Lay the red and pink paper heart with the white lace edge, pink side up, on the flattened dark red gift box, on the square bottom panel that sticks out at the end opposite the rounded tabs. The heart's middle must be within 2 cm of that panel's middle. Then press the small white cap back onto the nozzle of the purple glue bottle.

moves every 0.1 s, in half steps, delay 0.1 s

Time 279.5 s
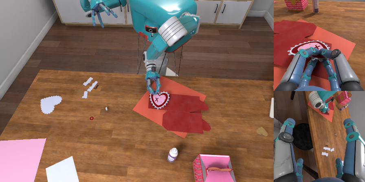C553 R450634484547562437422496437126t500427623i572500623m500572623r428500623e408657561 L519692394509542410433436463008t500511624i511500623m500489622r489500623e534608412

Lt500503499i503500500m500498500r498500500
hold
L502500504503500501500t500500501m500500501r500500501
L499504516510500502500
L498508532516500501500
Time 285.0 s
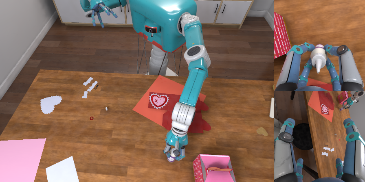C553 R450634484547562437422496437126t500427623i572500623m500572623r428500623e408657561 L532684309491593465415475454032t500522624i523500624m500477624r477500624e563632395

Lt500489495i484500493m500517492r516500493
L501494502
L500484504
L503474510504500500500
L509474523514500498500
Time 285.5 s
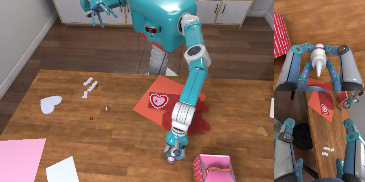C553 R450634483547562437422496437126t500427623i572500623m500572623r428500623e408657561 L532683309491593465415475454030t500522623i522500623m500478623r479500623e563630395

L508482531522500494500
L504488522516500497500
L502494508506500499500
hold
hold
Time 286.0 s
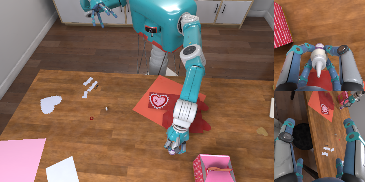C553 R450634483547562437422496437126t500427623i572500623m500572623r428500623e408657561 L533680314494597477414483451030t500522623i522500623m500478623r479500623e557632396

hold
hold
hold
hold
L503498501
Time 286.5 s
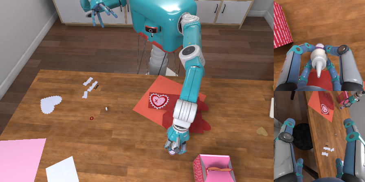C553 R450634483547562437422496437126t500427623i572500623m500572623r428500623e408657561 L533680314494597477414483451030t500522623i522500623m500478623r479500623e557632396

hold
hold
hold
L503498507496500500500
L506502517493500499500e580444500
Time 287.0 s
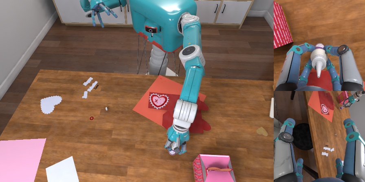C553 R450634483547562437422496437126t500427623i572500623m500572623r428500623e408657561 L533680314494597477414483451030t500522623i522500623m500478623r479500623e557632396

L508506525492500502500
L503510521492500502500
L502512514
L501512511
L501510506i486500494m500515493r514500494
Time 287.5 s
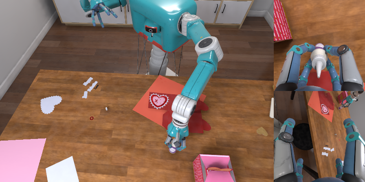C553 R450634483547562437422496437126t500427623i572500623m500572623r428500623e408657561 L534683318494595471414480453030t500522623i522500623m500478623r479500623e573622396

L502508504t500495498i493500497m500508497r507500497
Lt500501500i500500501m500499500r499500500
Lt500502500i501500500m500498500r498500500
Lt500503500i503500500m500497500r497500500
Lt500504500i503500499m500496500r496500500
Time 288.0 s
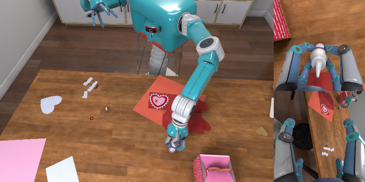C553 R450634484547562437422496437126t500427623i572500623m500572623r428500623e408657561 L534685319493595471414479453033t500523623i524500623m500477623r477500623e574622396

Lt500508500i509500500m500491500r491500500
Lt500512500i513500500m500487500r487500500
hold
Li507500500
Lt500503500
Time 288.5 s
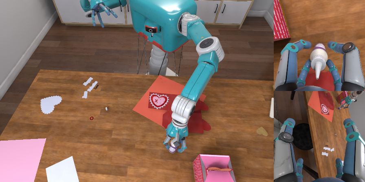C553 R450634484547562437422496437126t500427623i572500623m500572623r428500623e408657561 L534685319494595471414480453056t500535623i535500623m500465623r466500623e574623396

hold
hold
hold
hold
L501492502t500501500i501500500m500499500r498500500
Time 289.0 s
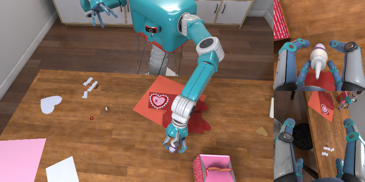C553 R450634484547562437422496437126t500427623i572500623m500572623r428500623e408657561 L534685319494595471414480453062t500538623i537500623m500462623r463500623e574623396

L502466504t500502500i502500500m500498500r497500500
L503436505t500503500i503500500m500497500
L503418507
L503412510t500501500i501500500m500499500
L488414517500504500500
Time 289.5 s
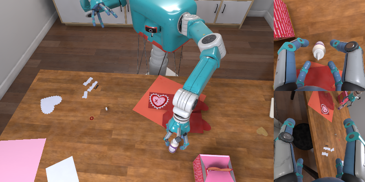C553 R450634484547562437422496437126t500427623i572500623m500572623r428500623e408657561 L535674320493595471414480453066t500540623i540500623m500460623r460500623e575618398

L469426528500508500500t500497500i498500500m500502500r502500500
L441462539500512500500i495500499m500506499r505500500
L421498544500516500500i497500500m500503500r503500500
L412514547501520502500t500498500i497500500m500503500r503500500
L412516549503520501500t500494499i492500499m500508499r508500499e469496504
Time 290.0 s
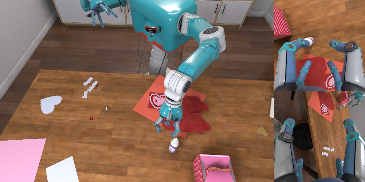C553 R450634483547562437422496437126t500427623i572500623m500572623r428500623e408657561 L520661329490595471410479462061t500538623i537500623m500464623r463500623e572612400

L413518550502518499500t500500501i499500500m500501500r501500500e461494506
L414520552502518499500t500496500i494500499m500506499r506500499
L414522552503518501500t500498501i499500501m500501501r501500501
L417524553503518501500t500497500i497500500m500504500r503500500
L419524554502518499500t500493498i491500498m500509498r509500498
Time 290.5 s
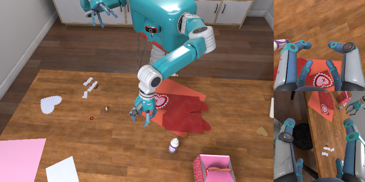C553 R450634483547562437422496437126t500427623i572500623m500572623r428500623e408657561 L498667342486596475405480477052t500534623i532500622m500469622r468500622e562612400

L420526556502516499500t500499500i499500500m500501500r501500500
L421528558504516498500t500496499i495500499m500505499r505500499
L423530557505516497500t500499501i501500501m500499501r499500501
L424530559503514496500t500499500i498500500m500502500r502500500
L424530559503514496500t500495499i493500498m500508498r507500498
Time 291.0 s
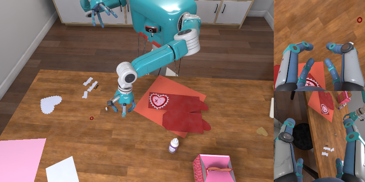C553 R450634484547562437422496437126t500427623i572500623m500572623r428500623e408657561 L476675358484597481402483492042t500529622i527500622m500474622r473500622e547616402

L428534554504514498500t500499500i500500501m500501500r500500501
L435538549504514498500t500495499i495500499m500506499r505500499e439526525
L445540542502512499500t500500501i501500501m500499501r499500501
L453542536502510499500t500501501i502500501m500496501r498500501
L474526519t500502501
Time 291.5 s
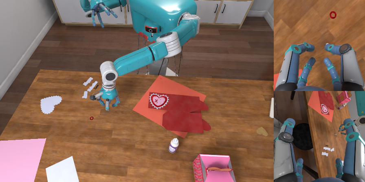C553 R450634484547562437422496437126t500427623i572500623m500572623r428500623e408657561 L456686372485598485401485504033t500525622i523500622m500478622r477500622e530623408

Li503500501m500496501
hold
L503496501
L501500502t500496500i496500500m500503500r503500500
L499514503t500497499i496500499m500504499r504500499
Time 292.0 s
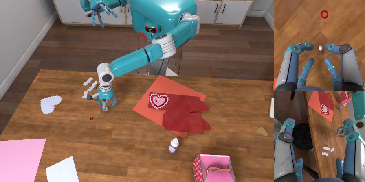C553 R450634484547562437422496437126t500427623i572500623m500572623r428500623e408657561 L453690374485598486401485506040t500527623i526500623m500473623r474500623e527626410

L498526505t500494498i491500497m500509497r509500497
L497530504t500496500i496500500m500504500r504500500
L499526503t500499500i498500500m500501500r502500500
L501522502t500496499i494500498m500505498r505500498
L503518501t500501501i501500501m500499501r499500501
